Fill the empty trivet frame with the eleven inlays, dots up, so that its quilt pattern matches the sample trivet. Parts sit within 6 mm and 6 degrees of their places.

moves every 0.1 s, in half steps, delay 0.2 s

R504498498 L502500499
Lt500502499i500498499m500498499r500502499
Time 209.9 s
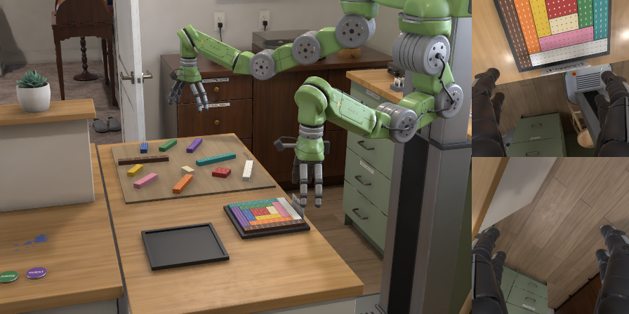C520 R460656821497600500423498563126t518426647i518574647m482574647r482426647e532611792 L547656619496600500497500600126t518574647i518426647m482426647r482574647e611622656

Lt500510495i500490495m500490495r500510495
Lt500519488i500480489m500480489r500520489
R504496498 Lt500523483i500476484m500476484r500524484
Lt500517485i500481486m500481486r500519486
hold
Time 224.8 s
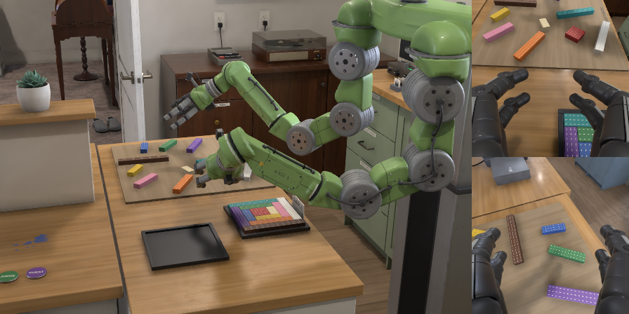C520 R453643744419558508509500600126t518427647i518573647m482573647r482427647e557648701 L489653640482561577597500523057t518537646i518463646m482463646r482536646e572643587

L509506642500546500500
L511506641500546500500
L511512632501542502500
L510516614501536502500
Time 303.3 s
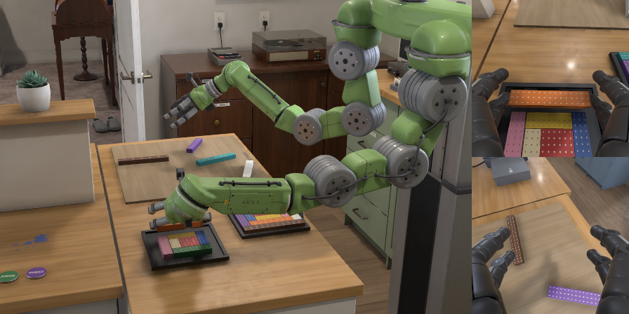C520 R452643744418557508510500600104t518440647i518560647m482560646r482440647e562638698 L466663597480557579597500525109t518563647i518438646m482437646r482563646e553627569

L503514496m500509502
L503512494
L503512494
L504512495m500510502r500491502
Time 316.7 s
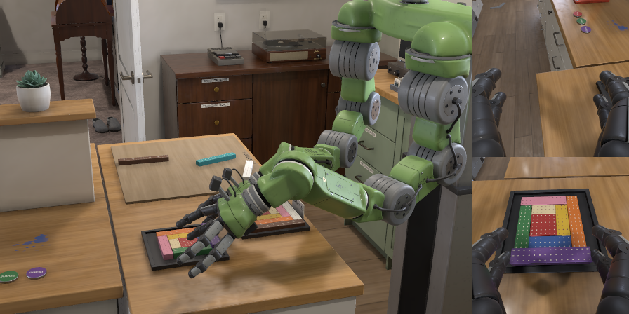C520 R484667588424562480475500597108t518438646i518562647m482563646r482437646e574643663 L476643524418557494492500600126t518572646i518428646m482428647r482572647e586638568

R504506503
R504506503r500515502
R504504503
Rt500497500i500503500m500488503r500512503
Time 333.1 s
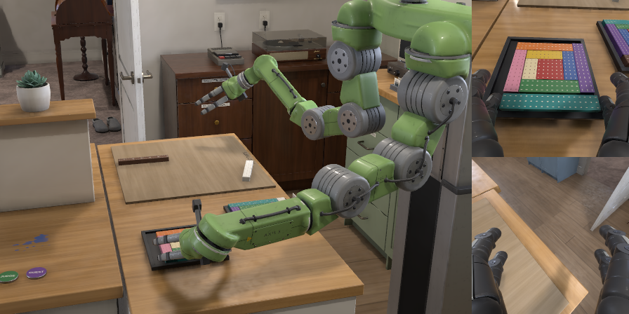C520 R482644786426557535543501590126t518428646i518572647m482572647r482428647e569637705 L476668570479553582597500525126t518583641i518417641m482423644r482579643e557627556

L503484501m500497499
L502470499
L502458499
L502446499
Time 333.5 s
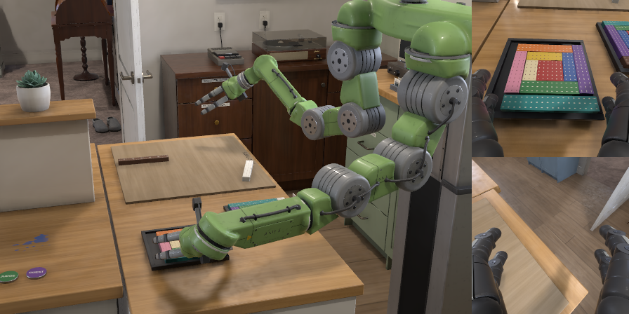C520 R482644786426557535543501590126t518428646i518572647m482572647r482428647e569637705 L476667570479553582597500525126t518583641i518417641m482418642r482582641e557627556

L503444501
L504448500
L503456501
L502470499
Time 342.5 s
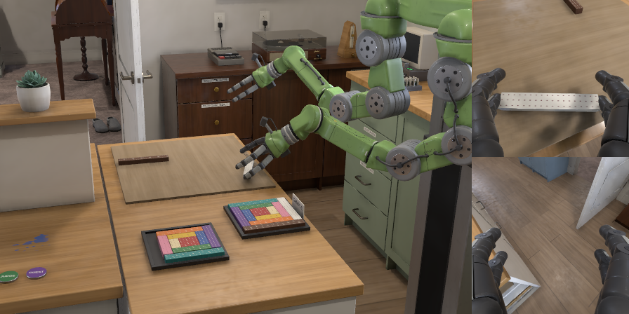C520 R510644825426557535543500590126t518428646i518572647m482572647r482428647e597636744 L510666697419557510512500599116t518566647i518434646m482426643r482574643e619643641

Lm500529506r500472506
L504498498m500530506r500471506
L504484498m500531506r500469506
L502466495m500533506r500467507
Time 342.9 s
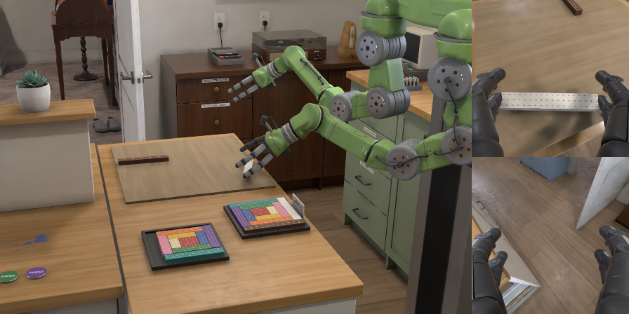C520 R510644825426557535543500590126t518428646i518572647m482572647r482428647e597636744 L510665697419558510512500599116t518566647i518434646m482426644r482574644e618643641

L486454469500498500500m500534506r500466507
L471454436500496500500m500536506r500464507
L454468404500492500500m500537506r500462506
L445482387500490500500m500539506r500461506
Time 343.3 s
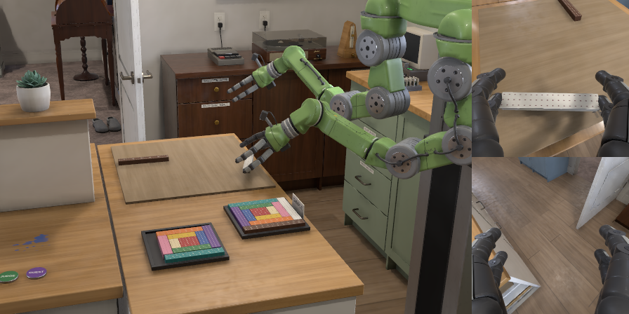C520 R510644826426557535543500590126t518428646i518572647m482572647r482428647e597636744 L509660695419557510512500599116t518566647i518434646m482426644r482574644e618642641

L442492377500488500500m500540505r500460505
L441496375501488502500m500541505r500459505
L442498377501488502500m500543505r500458505
L442498377498488501500m500544505r500456505
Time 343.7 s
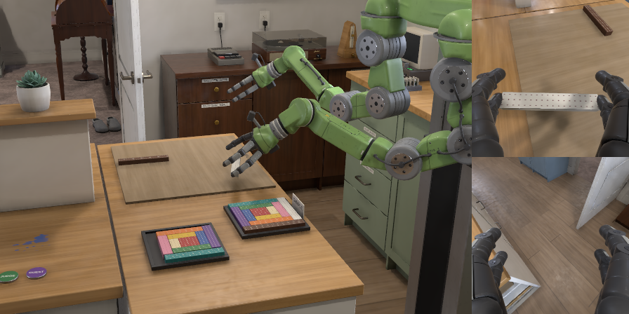C520 R510644825426557535543500590126t518428646i518572647m482572647r482428647e597636744 L498656674419558505506500600116t518566647i518434646m482427644r482573645e615641636

L442498377498488501500m500546505r500455504
L442498377500488500500m500547504r500453504
L441498375500488500500m500548504r500452504
L442498377500488500500m500550504r500451504
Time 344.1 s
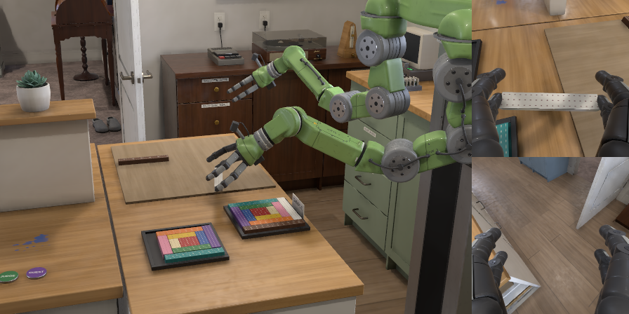C520 R510644825426557535543500590126t518428646i518572647m482572647r482428647e597636744 L486656648418558498498500600116t518566647i518434646m482426644r482573644e609640631

L442500377498488501500
L442498377499488503500r500450504
L442498377501488502500
L442498377500488500500
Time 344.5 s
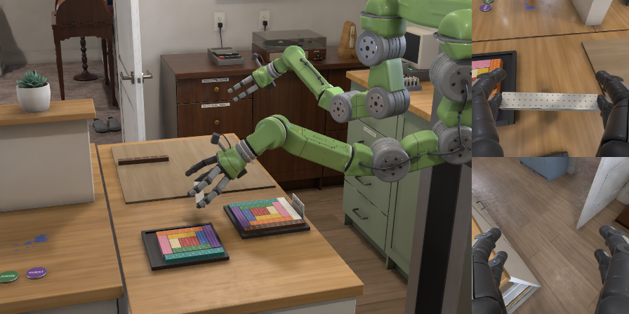C520 R510644825426557535543500590126t518428646i518572647m482572647r482428647e597636744 L473656623419558492490500599116t518566647i518434646m482426644r482573645e600637626

L442498377500488500500
L443502379498488501500
L449510389498490501500
L453520403501490502500
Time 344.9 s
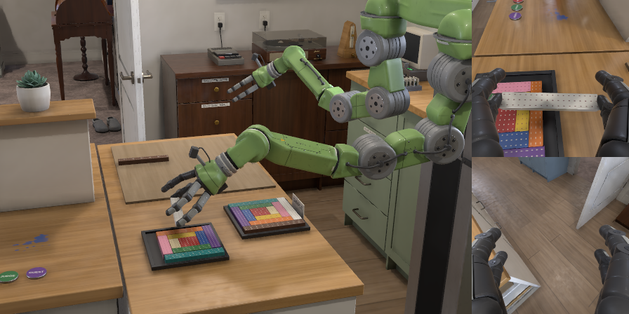C520 R510644825426557535543500590126t518428646i518572647m482572647r482428647e597636744 L461656597420558485482500598116t518566647i518434646m482426644r482573645e587631617

L469528433
L485532463498496501500
L498524488
hold
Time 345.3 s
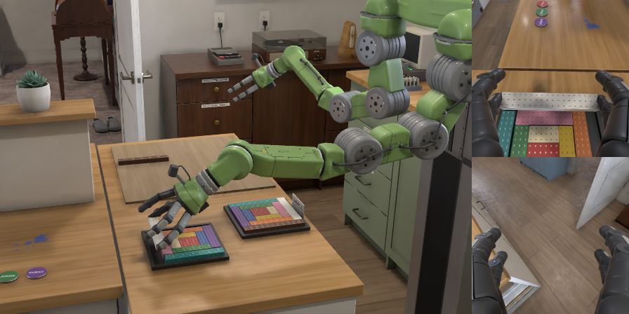C520 R510644825426557535543500590126t518428646i518572647m482572647r482428647e597636744 L451660577421558481476499597116t518566647i518434646m482426644r482573645e576624609

hold
hold
hold
hold
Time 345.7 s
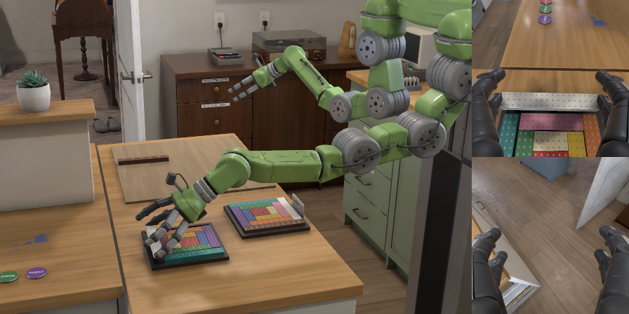C520 R510644826426557535543500590126t518428646i518572647m482572647r482428647e597636744 L450663576421557479475500597116t518566647i518434646m482426644r482573645e575624608

L500502500503500501500
L501506502
L501510502
L503510501
L504506500
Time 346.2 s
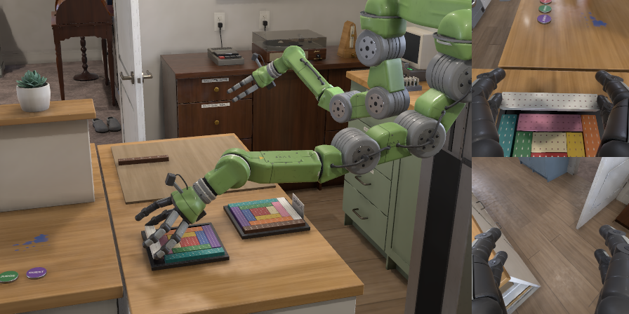C520 R510644825426557535543500590126t518428646i518572647m482572647r482428647e597636744 L450664576421557480475499597116t518566647i518434646m482426644r482573645e575624608

L506504499
L507502501
L507502501
L504504500
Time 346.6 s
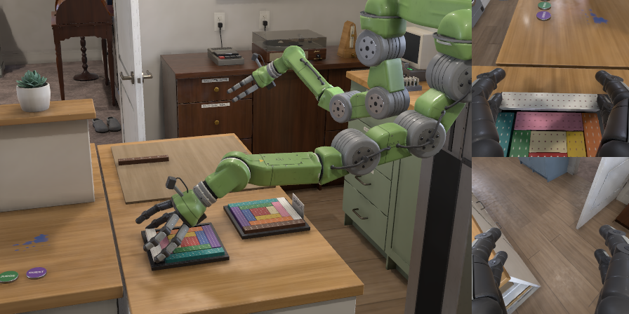C520 R510644825426557535543500590126t518428646i518572647m482572647r482428647e597636744 L450666576421557480475499597116t518566647i518434646m482426644r482573645e575625608

L504504498
L504504498
L504504498
hold
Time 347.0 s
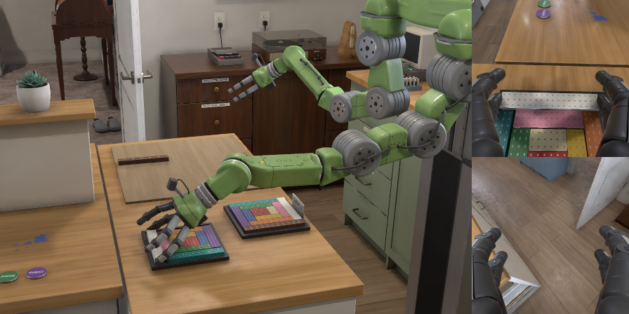C520 R510644825426557535543500590126t518428646i518572647m482572647r482428647e597636744 L451667577421557480475499597116t518566647i518434646m482426644r482573645e576626608

L501500497
hold
L503498496t500504500i500495500m500546507r500454506
Lt500510499i500490499m500539509r500461509
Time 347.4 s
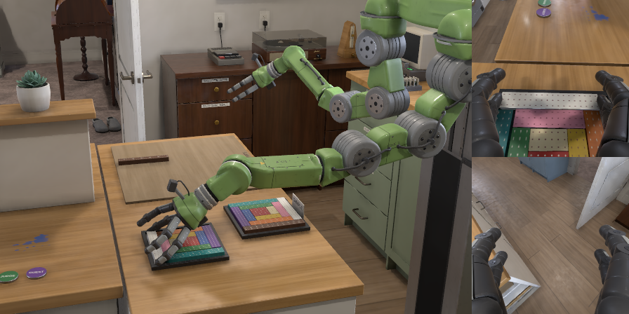C520 R510644825426557535543500590126t518428646i518572647m482572647r482428647e597636744 L451668576421557480475499597116t518566647i518434646m482426644r482573645e575626608

Lt500515495i500486495m500532508r500469508
Lt500512494i500488495m500527506r500474506
Lt500507496m500524505r500476505
Lm500522505r500478505
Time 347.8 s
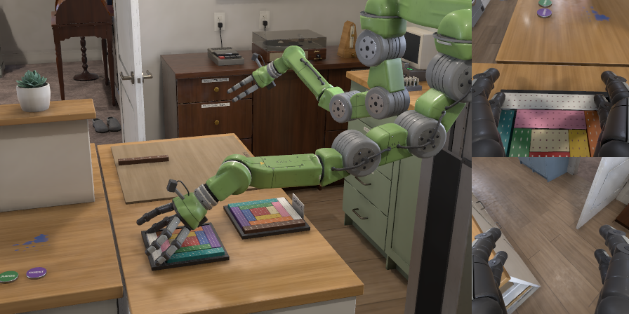C520 R510644825426557535543500590126t518428646i518572647m482572647r482428647e597636744 L451667576421557480475499597126t518576645i518424645m482428647r482572647e575626608

Li500499499m500520505r500480505
Lm500518505r500482504
Lm500516504r500483504
Lm500514504r500485504
Lm500513503r500487503
Lm500511503r500488503
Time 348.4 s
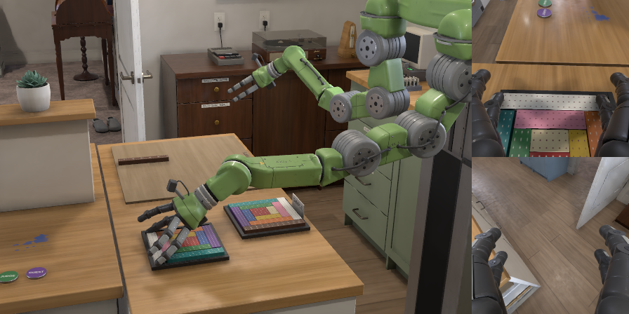C520 R510644825426557535543500590126t518428646i518572647m482572647r482428647e597636744 L451668576421557480475499597126t518583641i518417641m482425645r482574645e575626608

Lm500510503r500490503
Lm500508502r500492502
Lm500506502r500494502
Lm500505501r500495501
Lm500503501r500497501
Lm500501501r500498501
Lm500500501r500500501
Lm500499500r500501500
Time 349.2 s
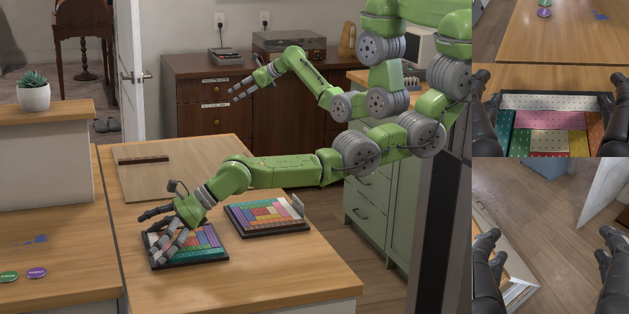C520 R510644825426557535543500590126t518428646i518572647m482572647r482428647e597636744 L451668576421557480475499597126t518583641i518417641m482425644r482575644e575626608

Lm500498499r500502499
Lm500497498r500503498
Lm500495498r500505498
Lm500495498r500505498
Lm500496498r500504498
hold
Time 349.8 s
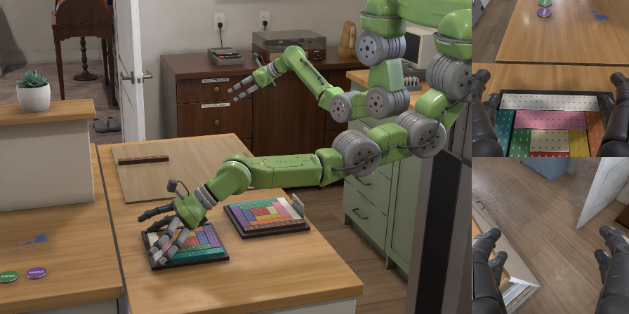C520 R510644825426557535543500590126t518428646i518572647m482572647r482428647e597636744 L451668576421557480475499597126t518583641i518417641m482421643r482579643e575626608

hold
hold
R490498485500498500500 L502482499
R475502466500494500500t500504500i500497500m500498500r500503500 L507462496
R457504439501488502500t500509500i500491500m500492500r500509500 L527444486
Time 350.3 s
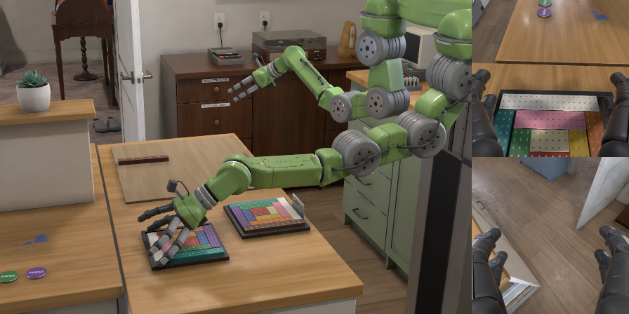C520 R510644825426557535543500590126t518428646i518572647m482572647r482428647e597636744 L451668576421557480475499597126t518583641i518417641m482417641r482583641e575626608

R440508416501484502500t500512500i500488500m500489500r500512500 L555438471
R427508400501482502500t500510500i500489500m500489500r500511500 L585442455
R420508391501480502500t500507500i500489500m500489500r500511500 L605454442
R416508388501480502500t500505500i500488500m500489500r500511500 L614468438
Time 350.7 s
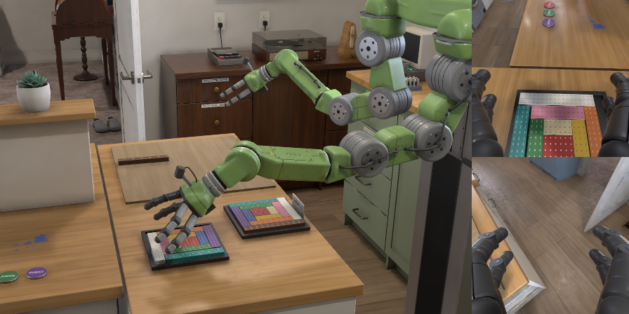C520 R499646812423557529535500594106t518439647i518561647m482562647r482439647e596637741 L458656573420557480475499597126t518583641i518417641m482417641r482583641e580626608

R415510389499478503500t500504500i500488500m500489500r500511500 L616474437
R415510389499478503500t500506500i500488500m500489500r500511500 L616478437
R415512389499478503500t500507500i500488500m500489500r500512500 L616476437
R415512391499480503500t500508500i500488500m500489500r500512500e480498492 L618476436499500498500e564518493
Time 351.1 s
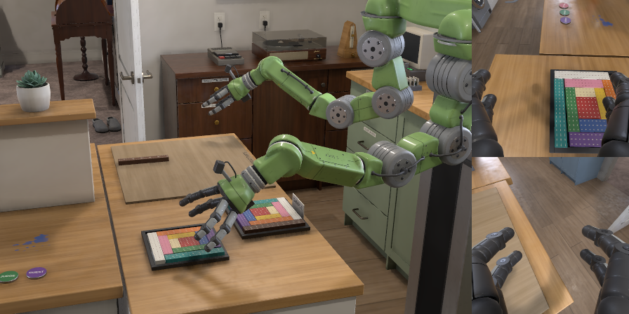C520 R482648789419556518521500598085t518446647i518547647m482549647r482452647e592638736 L480650561420557480475499597126t518583641i518417641m482417641r482583641e596632606

R415510391500478504500t500509500i500488500m500488500r500512500 L616478437
R415510391501478502500t500509500i500488500m500488500r500512500 L605480442
R415510389501478502500t500509500i500495500m500488500r500511500 L594482451
R415510389499480503500t500511500i500495500m500494500r500505500 L569486464
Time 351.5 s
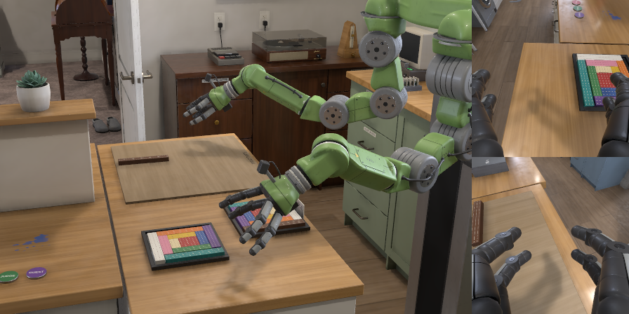C520 R464651766417555506507500600061t518456647i518533647m482536647r482466647e586637733 L503645548420557480475500597126t518583641i518417641m482417641r482583641e610636605

R415512389499478503500t500512500i500496500m500495500r500504500 L546490476
R413510390499478503500t500505500i500498500 L524494485
R416512393499480503500t500504499i500490498m500490498r500510498
R423516400499482503500t500503500i500499500m500499500r500501500
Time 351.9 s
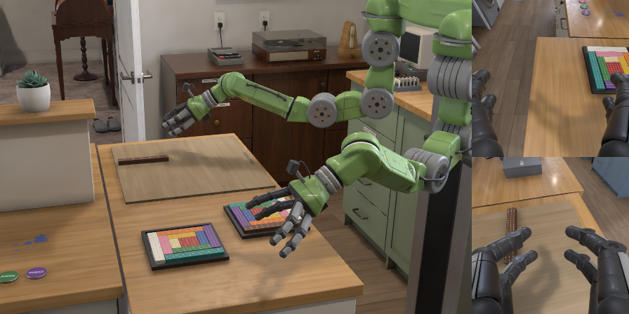C520 R446653743416554494492500600041t518470647i518527647m482527647r482474647e574635730 L516643542421557480475500597126t518583641i518417641m482417641r482583641e617636604

R435520415499482503500t500505500i500495499m500495499r500504499
R453522441499488503500t500510497i500489496m500489496r500510496
R473522467499494503500t500501500i500502500m500503500r500497500
R491514487e485506497 Le497498499
